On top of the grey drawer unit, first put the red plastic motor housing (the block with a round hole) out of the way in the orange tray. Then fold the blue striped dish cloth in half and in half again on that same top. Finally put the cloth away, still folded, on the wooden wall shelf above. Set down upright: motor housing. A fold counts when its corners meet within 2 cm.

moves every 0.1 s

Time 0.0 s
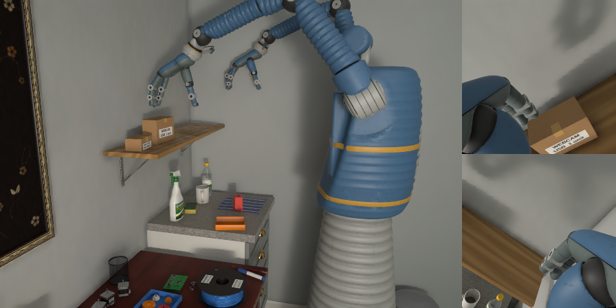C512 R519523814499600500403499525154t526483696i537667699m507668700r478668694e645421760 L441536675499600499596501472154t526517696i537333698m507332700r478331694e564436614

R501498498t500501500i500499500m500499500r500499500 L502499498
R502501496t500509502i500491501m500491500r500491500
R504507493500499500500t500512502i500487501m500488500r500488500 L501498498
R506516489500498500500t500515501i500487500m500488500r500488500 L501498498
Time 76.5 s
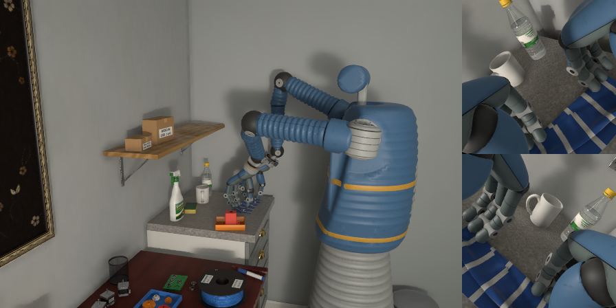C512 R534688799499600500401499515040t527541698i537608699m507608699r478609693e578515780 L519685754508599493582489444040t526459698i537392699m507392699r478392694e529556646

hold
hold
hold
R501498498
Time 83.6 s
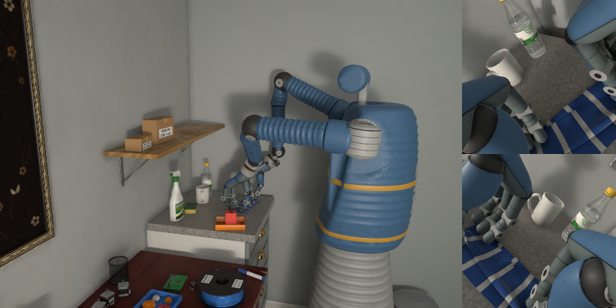C512 R536688798499600500401499515000t526565699i538579700m507577698r478581693e578515780 L515689756508599494582490444040t526459698i537394700m507392699r478392694e529560647

L493500500i500495500
L493500500i500495501
L493500501
hold
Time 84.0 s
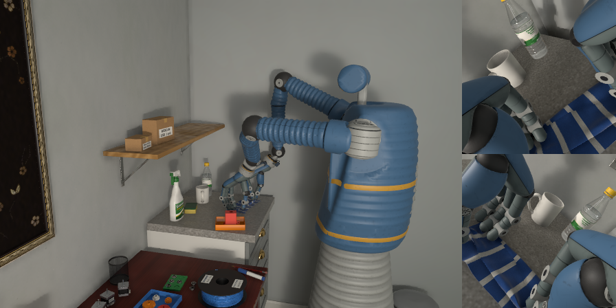C512 R536688799499600500401499515000t526565699i538579700m507577698r478581693e578515780 L513689757508599494582490444041t526459698i537392700m507392699r478392694e529561647

L498500499i500497501
hold
hold
R501496498
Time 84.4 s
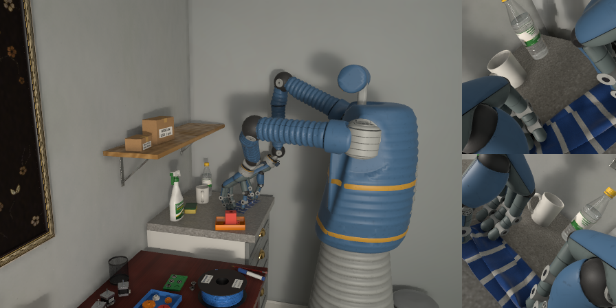C512 R536688799499600500401499515000t526565699i538579700m507577698r478581693e578515780 L512689757508600494582490444041t526459698i537392700m507392699r478392694e529561647

R503493497
R506492496 Li499498500
R510492494
R512496492
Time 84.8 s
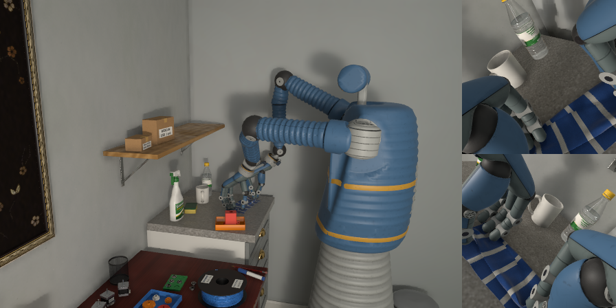C512 R538686798499600501401499515000t526565699i538579700m507577698r478581693e579513779 L512689757508600494582490444041t526459698i536391700m507392699r478392694e529561647

R512500491 Li500498501
R510505492 Li500499501
R507508494
R504506496
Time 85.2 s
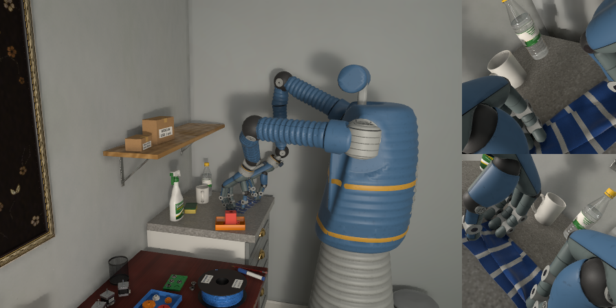C512 R541688796499600501401499515000t526565699i538579700m507577698r478581693e577514779 L512689757507600494582490444041t526459698i536392700m507392699r478392694e529561647

Li501499500
hold
hold
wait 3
R501499499 Lt500496500i500505500m500504500r500505500
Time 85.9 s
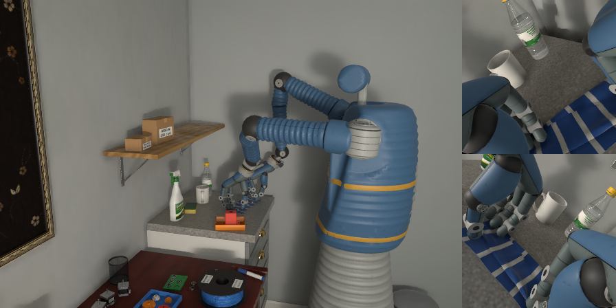C512 R541688795499600500401499515000t526565699i538579700m507577698r478581693e577515779 L512689757507600494582490444040t526459698i537392700m507392699r478392694e529561647

hold
R501500499 Lt500496500i500505500m500504500r500505500
R500500499 Lt500497500i500504500m500504500r500503500
R500501499 Lt500497500
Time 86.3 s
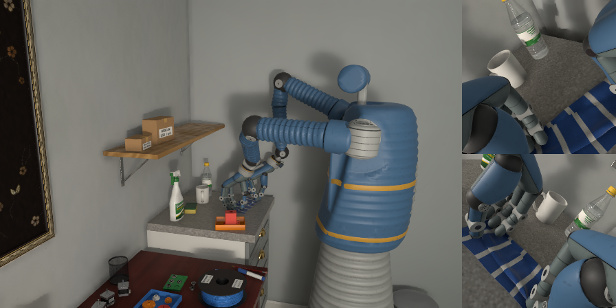C512 R541689795499600500401499515000t526565699i538579700m507577698r478581693e577515779 L512689757507600494582490444030t527454698i537398700m507397699r478398694e529561647

Lt500499500i500501500m500499500r500504500
R501500498 Lt500494499i500504499m500501500r500506500
R501500498 Lt500499500i500501500m500500501r500503500
L501500498t500495499i500503499m500502500r500503500
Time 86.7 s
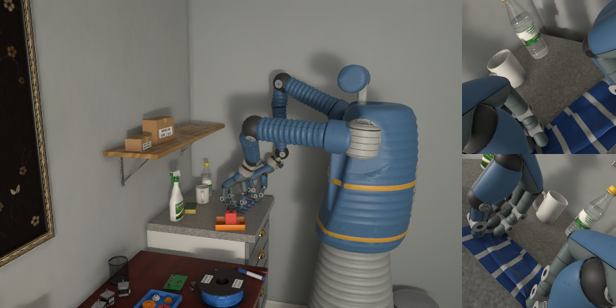C512 R541689795499600500401499515000t526565699i538579700m507577698r478581693e577516779 L512689757508600494582490444024t527450697i537402699m507399699r478403694e529561647

R501501499 Lt500502500i500498500m500499500r500496500
R501500499 Lt500501501i500497501m499500500
Lm500500501
Li500497501
Li500497501
